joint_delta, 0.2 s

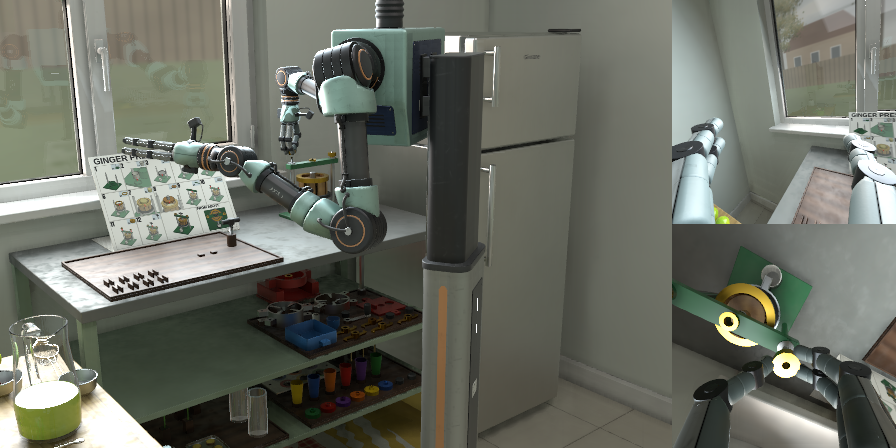R joints 53 35 48 21 -105 -114, 581 -561 240, 0 0 -100, 0 100 0, 20, tips 0 -18 145, 12 18 146, -12 19 146. L joints -15 8 132 -4 -23 91, 549 250 373, 100 -2 8, -1 -98 -18, 126, tips 0 75 145, 12 -74 147, -12 -74 147. Torso joints 852. Base. Camera -517 1692 650, 37 -89 -26, -92 -38 -1

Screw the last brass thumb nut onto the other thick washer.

R497501504503501501485t500521491i500482493m500482493 L500500500500500501500i500500500m500500500 B500500500
